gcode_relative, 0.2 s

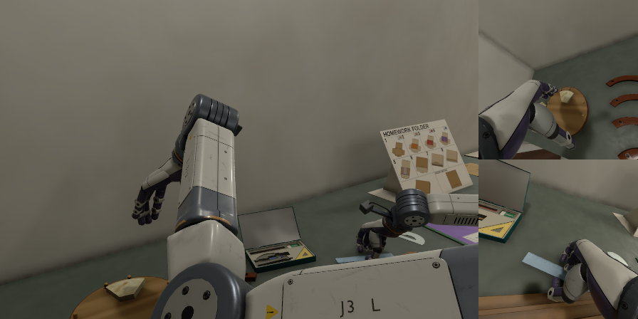R 380 -442 763, 22 18 -96, 54 -84 -3, 20, tips 17 22 106, 17 72 107, 6 43 74, -10 40 66, -21 39 59. L 649 6 1016, 0 0 -100, -100 0 0, 96, tips 15 12 123, 21 -106 124, 4 -106 125, -13 -107 122, -28 -104 102. Base. Camera 232 476 1296, 48 -84 -26, -87 -49 -4

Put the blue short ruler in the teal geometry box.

T1 G91 G1 X0.1 Y-0.1 Z-3.4 A0.0 B0.0 C0.0 S20.7
